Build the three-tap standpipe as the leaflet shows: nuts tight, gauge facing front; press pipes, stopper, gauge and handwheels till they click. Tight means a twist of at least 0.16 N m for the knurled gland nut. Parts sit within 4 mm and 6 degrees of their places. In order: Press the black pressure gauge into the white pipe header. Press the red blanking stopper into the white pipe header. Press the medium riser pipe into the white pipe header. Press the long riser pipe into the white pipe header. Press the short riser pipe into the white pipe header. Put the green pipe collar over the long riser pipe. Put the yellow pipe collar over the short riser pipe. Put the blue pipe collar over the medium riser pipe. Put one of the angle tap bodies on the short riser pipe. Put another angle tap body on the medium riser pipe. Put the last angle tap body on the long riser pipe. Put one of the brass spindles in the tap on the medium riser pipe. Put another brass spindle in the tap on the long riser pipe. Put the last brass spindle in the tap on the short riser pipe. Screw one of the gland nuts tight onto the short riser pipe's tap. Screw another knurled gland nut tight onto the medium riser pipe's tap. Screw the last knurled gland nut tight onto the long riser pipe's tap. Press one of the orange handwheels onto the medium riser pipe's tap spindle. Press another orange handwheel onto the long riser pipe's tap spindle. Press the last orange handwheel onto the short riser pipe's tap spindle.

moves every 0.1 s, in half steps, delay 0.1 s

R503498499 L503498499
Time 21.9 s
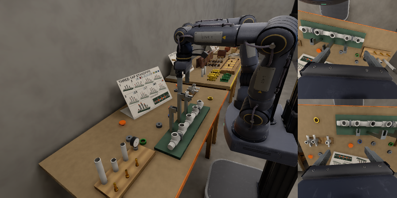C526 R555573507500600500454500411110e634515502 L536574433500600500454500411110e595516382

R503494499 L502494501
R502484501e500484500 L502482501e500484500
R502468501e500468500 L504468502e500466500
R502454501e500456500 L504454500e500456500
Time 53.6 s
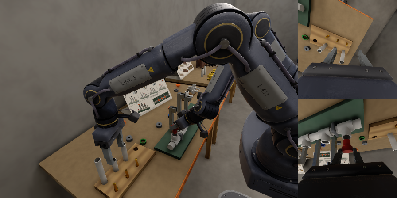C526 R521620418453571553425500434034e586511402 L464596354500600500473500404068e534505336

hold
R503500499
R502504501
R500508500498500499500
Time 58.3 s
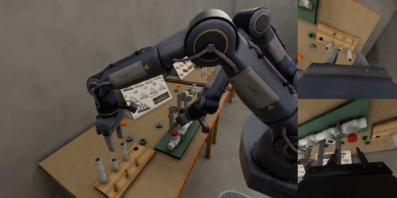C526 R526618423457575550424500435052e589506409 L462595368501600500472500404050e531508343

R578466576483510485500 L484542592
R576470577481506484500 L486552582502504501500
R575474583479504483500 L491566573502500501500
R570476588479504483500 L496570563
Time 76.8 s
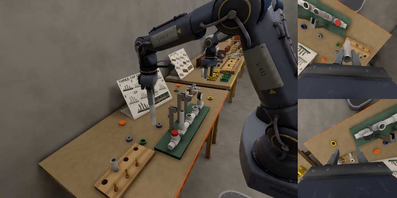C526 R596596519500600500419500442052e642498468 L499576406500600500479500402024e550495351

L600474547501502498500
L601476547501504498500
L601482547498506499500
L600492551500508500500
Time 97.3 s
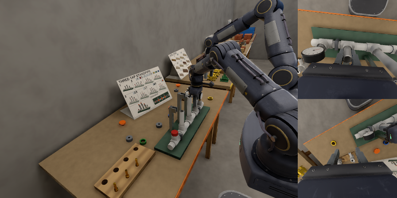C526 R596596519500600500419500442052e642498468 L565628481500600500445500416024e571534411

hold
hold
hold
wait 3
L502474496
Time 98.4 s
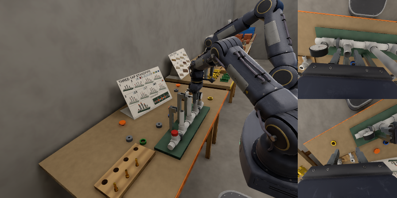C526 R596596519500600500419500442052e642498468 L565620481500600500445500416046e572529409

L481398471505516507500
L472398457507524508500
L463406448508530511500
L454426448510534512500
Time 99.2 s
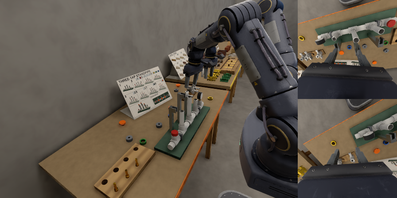C526 R596596519500600500419500442052e642498468 L551587466491599514420501440063e566503385

L419496456513536506500
L412508457513536506500
L408516460513534506500
L408524460513534504500
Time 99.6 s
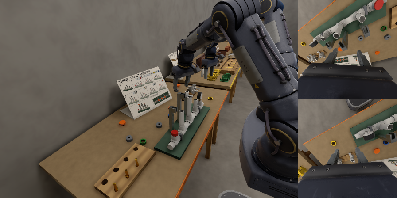C526 R596596519500600500419500442052e642498468 L534586458491596525407501463063e556499372

L408530457516534503500
L412534457519534503500
L412538457521532503500
L412542457523532502500
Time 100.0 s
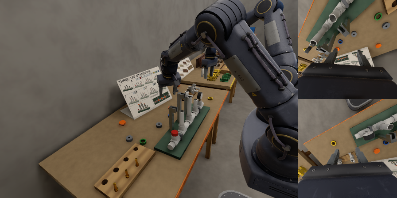C526 R596596519500600500419500442052e642498469 L515592450496593537401501486063e542503361

L416546457524530501500
L421548457525528499500
L425550457526528497500
L426560455526528497500
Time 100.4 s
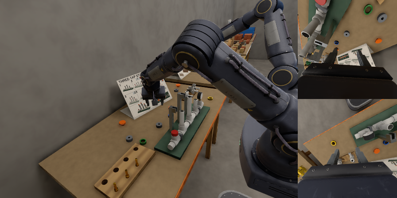C526 R596596519500600500419500442052e642498468 L498601442505586552400501508063e526515348

L433568458526524497500
L443580466521520497500
L454592471517516497500
L470598479513512497500
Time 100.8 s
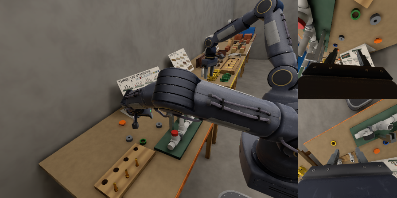C526 R596596519500600500419500442052e642498468 L484615434517575564403501525063e512537336

L479600483508508497500
L490584488
L498562495
L504534497
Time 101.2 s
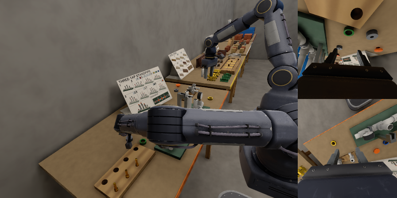C526 R595596519500600500419500442052e642498468 L478635431523571567405501532063e507557335

hold
L501500498
hold
L500500500
L502514501
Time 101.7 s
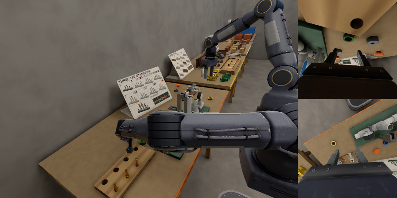C526 R596596519500600500419500442052e642498468 L479639430523571567405501531063e506560335

L502532501
L502546501
L500546500
L500538500
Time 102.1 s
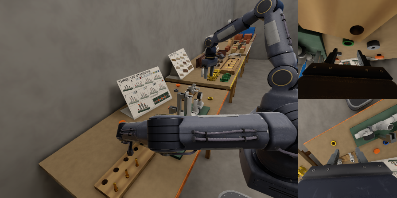C526 R596596519500600500419500442052e642498468 L479645431523571567405501531063e506564337

L502528501
L502516501
hold
hold
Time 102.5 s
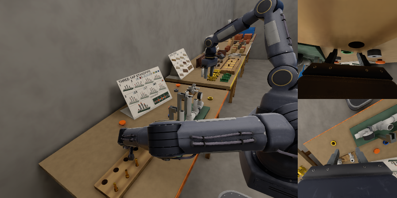C526 R596596519500600500419500442052e642498468 L478652431523571567405501531063e506569338

L503498499500500500465
hold
hold
hold
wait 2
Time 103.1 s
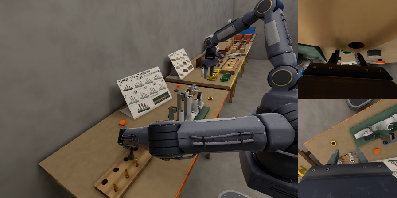C526 R596596519500600500419500442052e642498468 L478652431523571567405501531042e506569338

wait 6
L503498499
hold
L503498499
hold
hold
L502470501
L502438501
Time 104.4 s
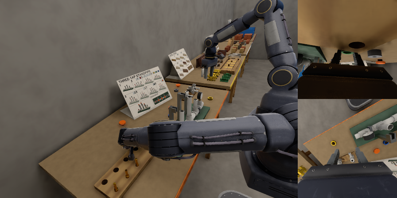C526 R596596519500600500419500442052e642498468 L479652431523571567405501531037e506569338

L504408500
L508396497500498500500
L509388495500494500500
L511390492499492502500
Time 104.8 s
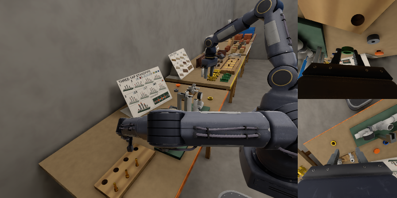C526 R596596519500600500419500442052e642498468 L479635431522571567405500530037e507556336

L515386492497490501500
L522386491497488501500
L530392488496486500500
L538394485496480500500
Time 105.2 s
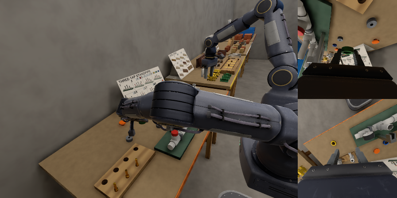C526 R596596519500600500419500442052e642498468 L482613430516572567403500523037e512537331

L547400485494476499500
L554404484493472501500
L562408482491468500500
L568416480491464500500
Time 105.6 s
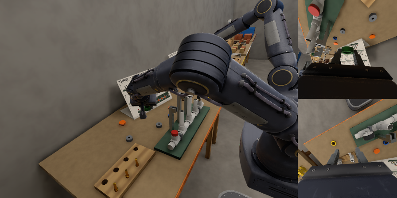C526 R596596519500600500419500442052e642498468 L491592427505575566400500507037e525515327

L575422483492462498500
L581430489494462499500
L589436499495462497500
L592446512496462498500
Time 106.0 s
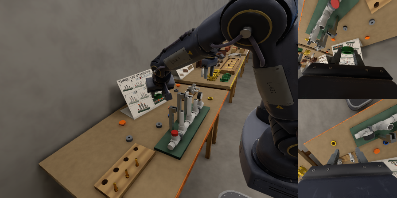C526 R596596519500600500419500442052e642498468 L506576424488579560402500480037e548496326

L596460527498464499500
L595476538502466501500
L591494551504466502500
L585508559505466503500
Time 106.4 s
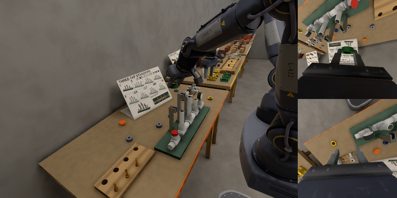C526 R596596519500600500419500442052e642498469 L525568428473580554410500456037e563488329

L576524568507464504500e521494593
L567538573509464504500
L553554577511464505500
L542562574510466507500
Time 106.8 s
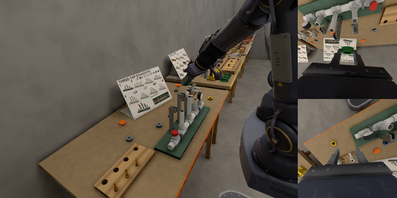C526 R596596519500600500419500442052e641498469 L540572442458577549424500435037e568487346

L533570570508466506500
L526574560506470505500
L516570539505480504500
L508560515503490504500
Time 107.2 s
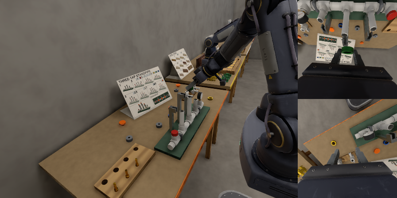C526 R596596519500600500419500442052e642498469 L548587457444572541441500419037e579493374

L502534501
L502512496
hold
hold
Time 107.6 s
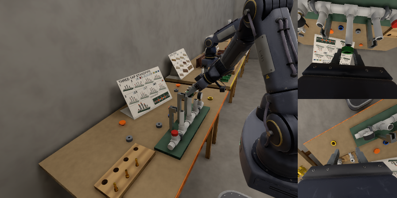C526 R596596519500600500419500442052e642498468 L549595460441571539445500417037e583497382

hold
L499502497
L499506497
L497508496
L498508495
